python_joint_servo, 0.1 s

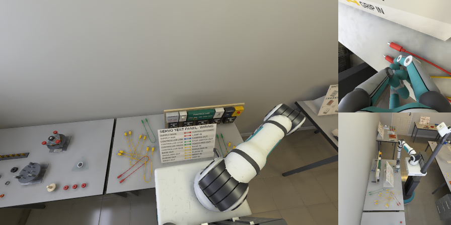R joints 60 78 109 38 24 27, 230 -172 817, 0 50 -87, -60 -69 -40, 15, tips 0 31 91, 9 -3 145, -1 -7 126, -6 7 145, 15 5 107. Torso joints 938. Base. Camera 14 173 1876, 59 -9 -80, -14 -99 0
arm.servo_j([1.052, 1.359, 1.911, 0.669, 0.412, 0.479])
arm.gripper.move(0.015)
arm.move_thumb(0.000, 0.031, 0.091)
arm.move_index(0.009, -0.003, 0.145)
arm.move_middle(-0.001, -0.007, 0.126)
arm.move_ring(-0.006, 0.007, 0.145)
arm.move_little(0.015, 0.005, 0.107)
torso.move(0.938)
base.move(0.000, 0.000, 0.000)

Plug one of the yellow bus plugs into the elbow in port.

arm.gripper.move(0.021)
arm.move_thumb(0.000, 0.029, 0.100)
arm.move_index(-0.009, 0.003, 0.132)
arm.move_middle(-0.011, -0.015, 0.109)
arm.move_ring(0.006, -0.009, 0.131)
arm.move_little(0.020, 0.006, 0.094)
